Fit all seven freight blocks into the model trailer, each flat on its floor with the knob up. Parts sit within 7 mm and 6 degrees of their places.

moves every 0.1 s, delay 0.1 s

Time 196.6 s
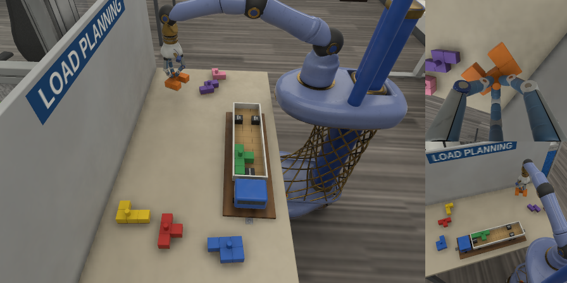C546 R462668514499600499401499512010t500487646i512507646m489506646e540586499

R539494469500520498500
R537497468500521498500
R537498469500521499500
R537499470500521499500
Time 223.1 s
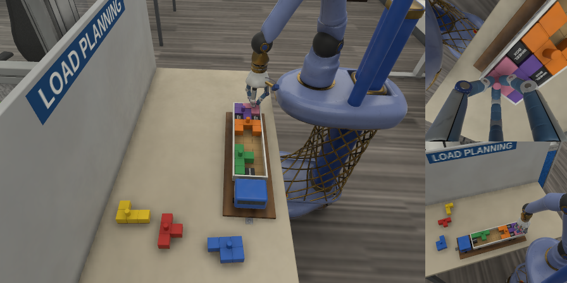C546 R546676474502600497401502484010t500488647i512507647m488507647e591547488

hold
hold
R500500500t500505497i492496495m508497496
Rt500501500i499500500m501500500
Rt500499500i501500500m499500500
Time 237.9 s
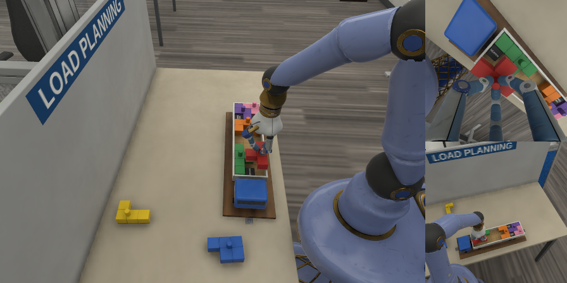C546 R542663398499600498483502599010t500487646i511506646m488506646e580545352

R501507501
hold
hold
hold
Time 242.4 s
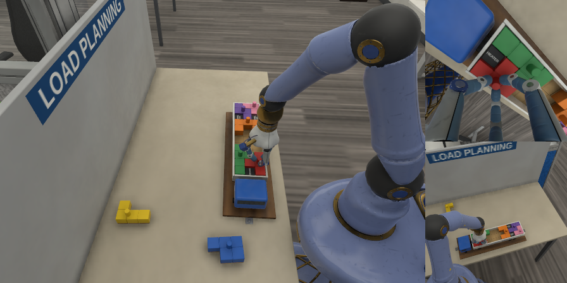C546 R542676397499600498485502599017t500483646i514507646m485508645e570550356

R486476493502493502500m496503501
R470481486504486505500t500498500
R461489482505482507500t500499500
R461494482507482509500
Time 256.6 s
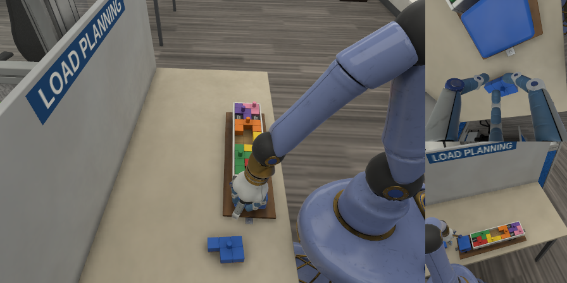C546 R522673348483599501554510417030t500477646i520511646m480511646e581545350

R489510465499490505500
R492507474498493504500
R495505481499495503500
R498503491499497502500
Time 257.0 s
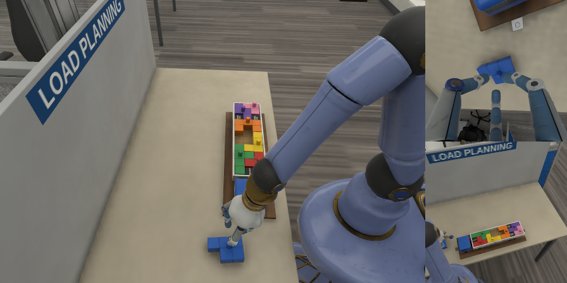C546 R517676333477597498565514425030t500477646i520511646m480511646e575547346

R499501498
hold
R500500500500500500500
hold
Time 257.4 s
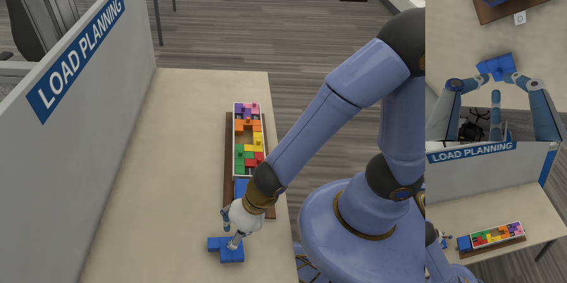C546 R517677332476597497566514426030t500477646i520511646m480511646e574547345

hold
R495507499501499493500
R491514497502499486500e468514501
R492518497502500484500
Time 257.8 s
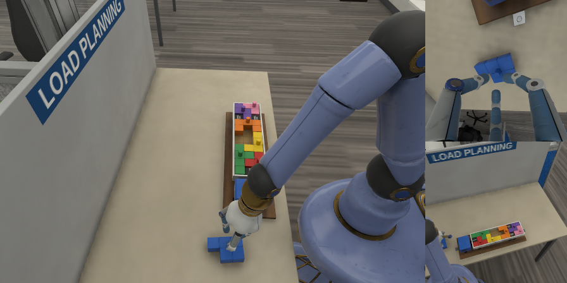C546 R516679332483598498567510427030t500477646i520511646m480511646e571549345

R496519498502500485500t500502500i498499500m502499500
R499518500501500491500t500504500i496498500m504498500
R499515500t500504500
R500507500t500504500i496498500m504498500
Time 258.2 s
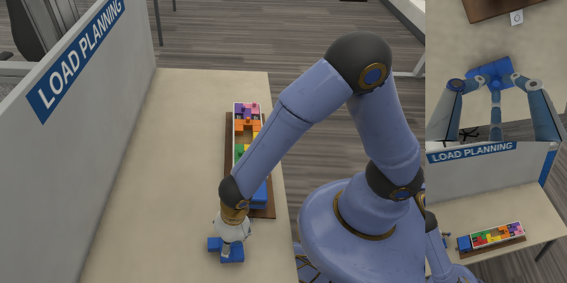C546 R515687331501600500568499427025t500480646i518510646m482510646e557556346

Rt500504500i496498500m504498500
R500500500t500504500i496498500m504498500
R500500500t500504500i496498500m504498500
Rt500504500i496498500m504498500
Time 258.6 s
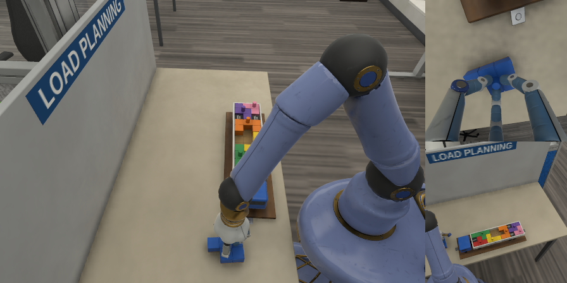C546 R515688331500600500568500427015t500485646i514508647m486508646e556557346

Rt500502500i496498500m502499500
Rt500503498i495497497m505497497
Rt500509495i488493492m512493492
Rt500514492i483490488m518490488
Rt500511495i487493492m513492492
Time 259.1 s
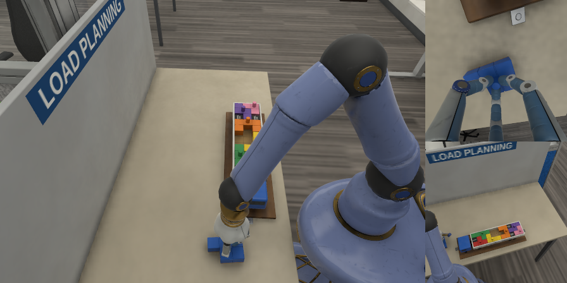C546 R515689331500600500568500427011t500486646i511506646m488507646e556557346

R500498500t500510495m513493493
R500496500
R500492500
R500488500
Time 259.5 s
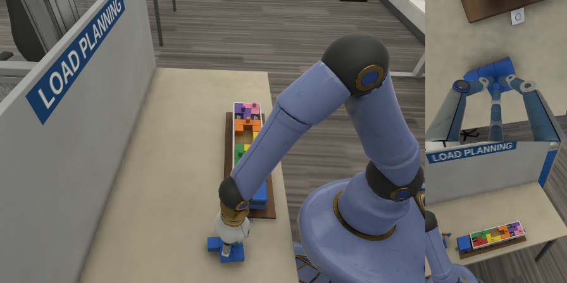C546 R515687331500600500568500427010t500487646i511506646m488507646e556557346

R500485500
R500483500t500511495i486492492m514492492
R500484500t500512493i485491490m516491490
R500488500t500514493i483490489m518490489
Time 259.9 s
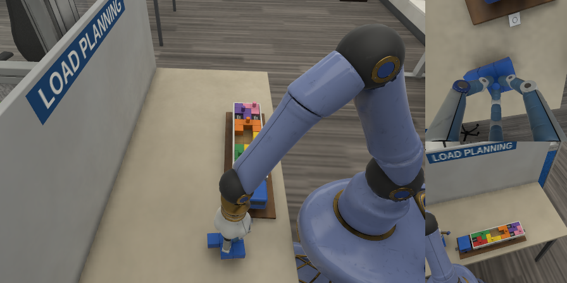C546 R515681331500600500568500427010t500487646i511506646m488507646e561554346

R500493500t500515492i482490488m518489488
hold
hold
hold
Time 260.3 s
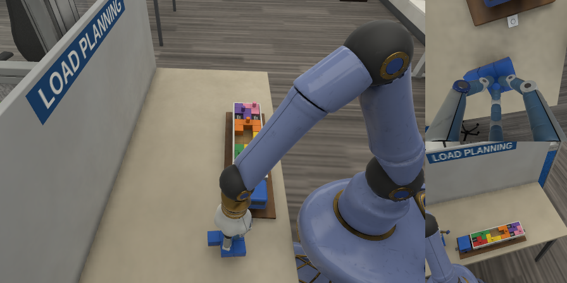C546 R515678331500600500568500427010t500487646i511506646m488507646e563552346

R500486503500502500500
R501472507500505500500
R504466519500511500500
R505467531500517499500
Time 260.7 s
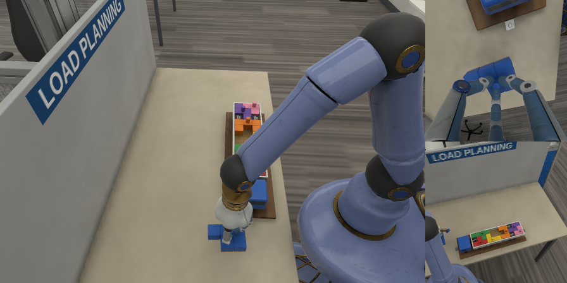C546 R515670334500600500564500423010t500487646i511506646m488507646e568550347

R506473540500521499500
R507481546501524499500
R508489548501526499500
R508494548501526500500
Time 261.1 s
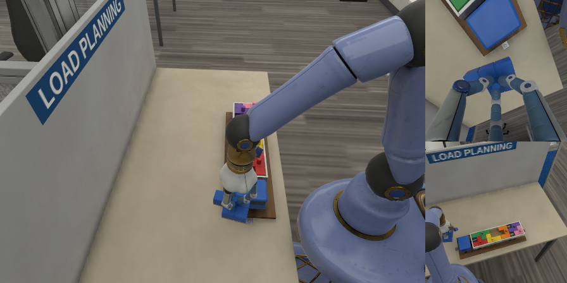C546 R518660352500600500535500406010t500487646i511506646m488507646e580545349

R508497548501526500500
R508498548501526499500
R508499547501526499500
R508500548501526500500
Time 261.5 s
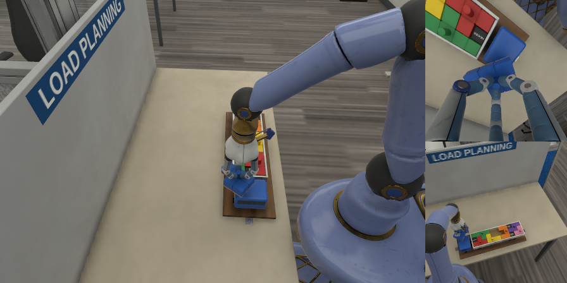C546 R522659373501600500495500400010t500487646i511506646m488507646e582545353

R508499549501526500500
R508499550501526500500
R508499551501525500500
R509500550501524499500
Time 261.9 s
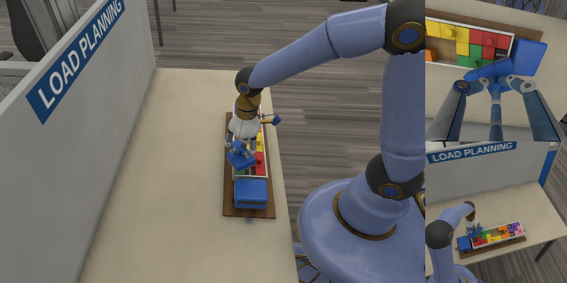C546 R526659395501600500456501410010t500487646i511506646m488507646e580546359

R508500550501522499500
R508500550501521500500
R508502547501519500500
R507505541501515500500
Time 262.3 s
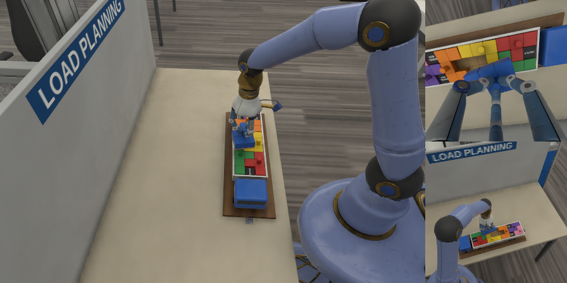C546 R530659416502600500429501430010t500487646i511506646m488507646e576550367

R505510531501511500500
R503513520501506500500
R502512510
R501511503501501501500
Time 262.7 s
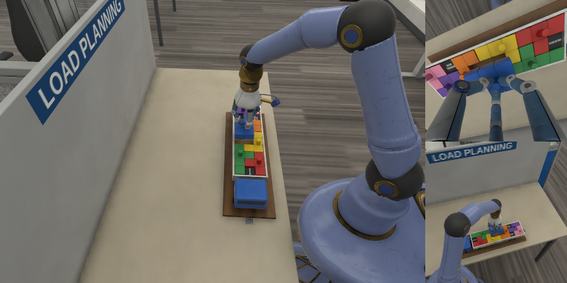C546 R532664429502600500420502440010t500487646i511506646m488507646e572555375

R500506500
R500502499
hold
hold
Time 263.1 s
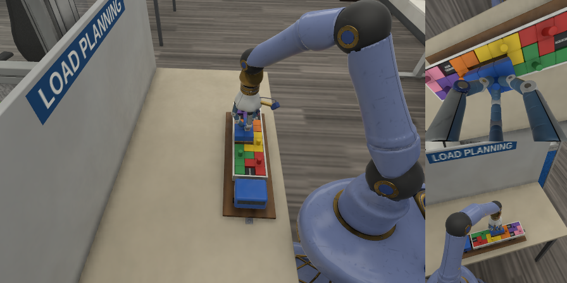C546 R532666429502600501419502441010t500487646i511506646m488507646e571556376

hold
R502500501
R503501501501500501500
R502503501
R501504500
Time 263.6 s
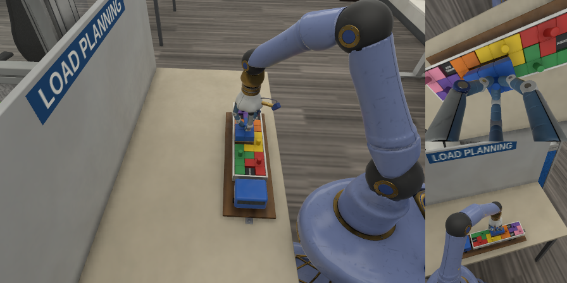C546 R533667429501600501419501441010t500487646i511506646m488507646e571555376

R500505500
R500505500
R500505500
R500505499
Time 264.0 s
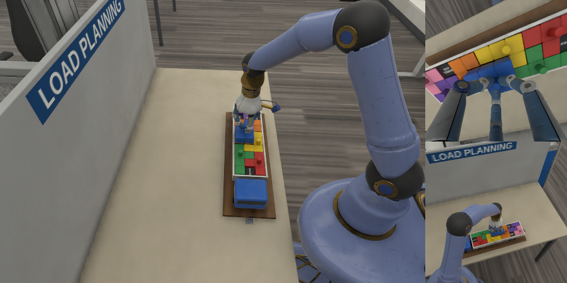C546 R533669429501600501419501441010t500487646i511506646m488507646e571556377

R500505499
R500505500
R500505501
R500505500
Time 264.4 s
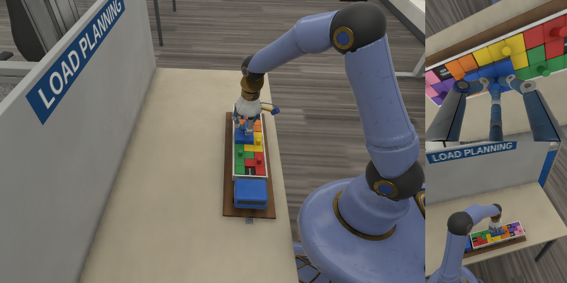C546 R533672429501600501419501441010t500487646i511506646m488507646e570557378

R500505500
R500504500
R500504500
R500505500
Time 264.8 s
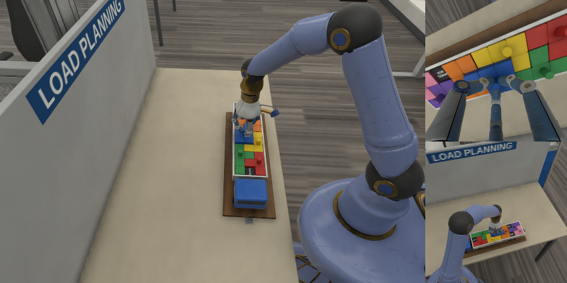C546 R533674429501600501419501441010t500487646i511506646m488507646e569558379

R500505500
R500504500
R500502500i483489488m519490488
hold
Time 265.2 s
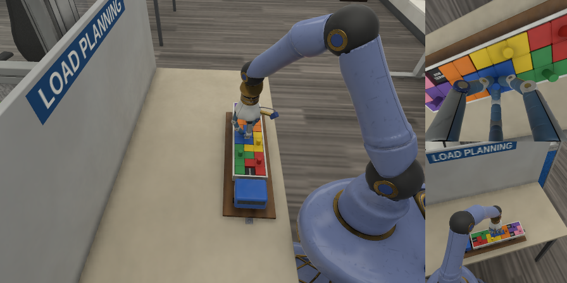C546 R533676429501600501419501441010t500487646i511506646m488507646e568559380

hold
R500500500t500511495i487492492m514492492
Rt500504499i495497498m505497498
Rt500499500i501500500m499500500
Ri501501500m499501500
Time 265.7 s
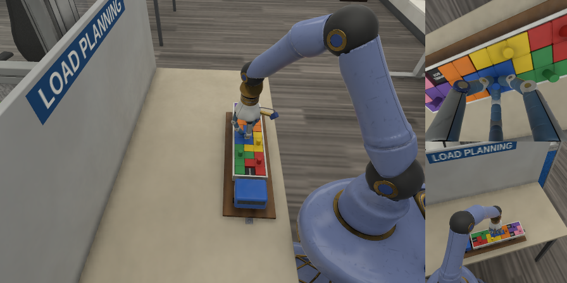C546 R533676429501600501419501441011t500486646i512506646m488507646e568559380

Rt500498499i501501499m499501499
Ri501501499m499501499
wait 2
R500498500t500497501i503502501m497502501
R500487500t500494501i506503501m495503501
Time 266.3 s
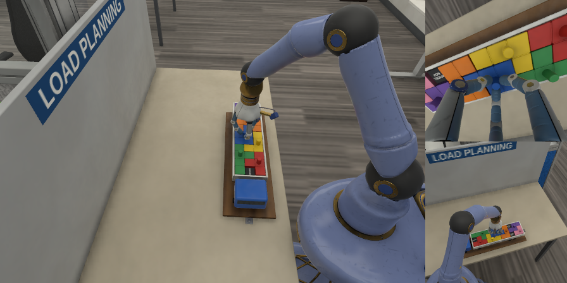C546 R533676429501600501419501441016t500484645i514508645m486508645e568559380

R501474500501501501500t500495501i504503501m496502501
R502463501505501505500t500492501i507504501m493504501
R503456503510501509500t500488500i510506500m489506500
R505455509514502512500t500484500i514508500m486508500
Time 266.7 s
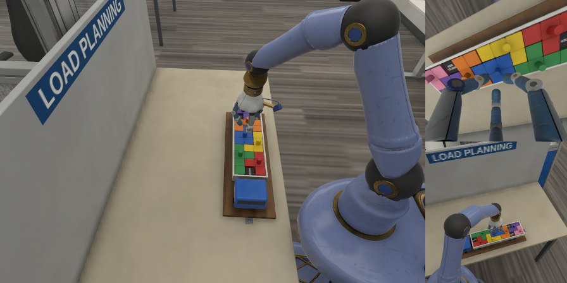C546 R533664430495600507419500442030t500476647i520511647m480512647e573554375

R507459514515503513500t500483500i516509500m484509500
R508469520513505511500
R509480522510505508500
R508489521507505506500
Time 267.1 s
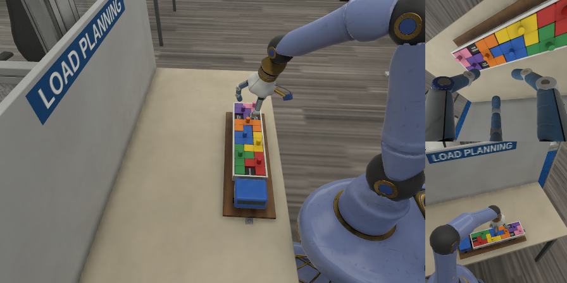C546 R536648437479594528416498446066t500458647i535520647m464521647e587546364

R506495516505504503500
R503498509503502501500
R501500503
hold
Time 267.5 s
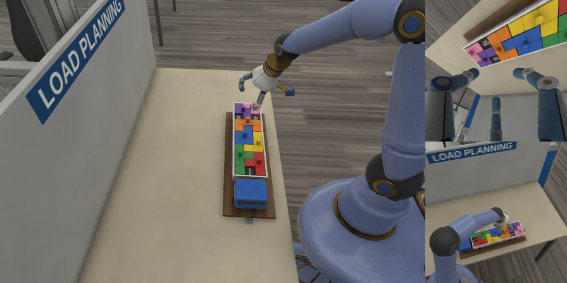C546 R538645443477591535414497450069t500457647i537521647m463521647e589545363

hold
hold
hold
hold
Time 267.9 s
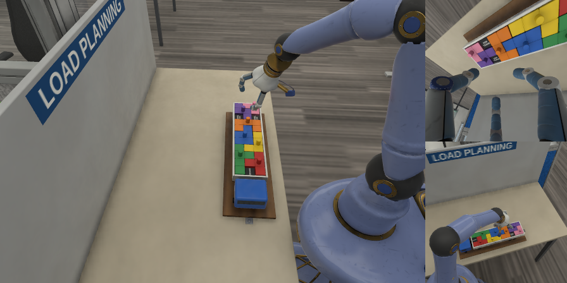C546 R538646443477591535414497450070t500457647i537521647m463521647e589545363

hold
hold
hold
hold
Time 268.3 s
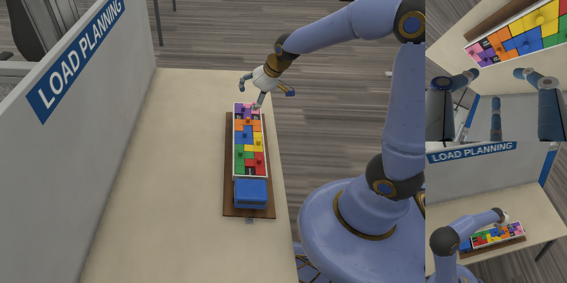C546 R538646443477591535414497450070t500457647i537521647m463521647e589545363

done
